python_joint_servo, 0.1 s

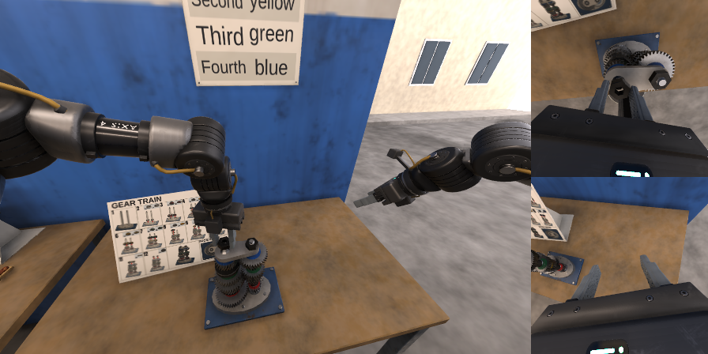R joints 139 76 -121 123 -61 2 -65, 511 -412 1115, 59 26 -76, 40 -92 0, 70. L joints 121 3 -109 100 -68 28 -13, 478 27 1063, 0 0 -100, -34 -94 0, 36. Torso joints 727. Base. Head -11 30. Camera 139 -18 1448, 85 -17 -50, -20 -98 0
right.servo_j([2.433, 1.333, -2.120, 2.140, -1.068, 0.043, -1.131])
right.gripper.move(0.070)
left.servo_j([2.117, 0.057, -1.898, 1.739, -1.189, 0.490, -0.233])
left.gripper.move(0.036)
torso.move(0.727)
base.move(0.000, 0.000, 0.000)
head.move(-0.199, 0.522)

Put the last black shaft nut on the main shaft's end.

right.servo_j([2.433, 1.334, -2.120, 2.139, -1.067, 0.043, -1.132])
left.servo_j([2.109, 0.055, -1.900, 1.741, -1.186, 0.480, -0.230])
left.gripper.move(0.014)
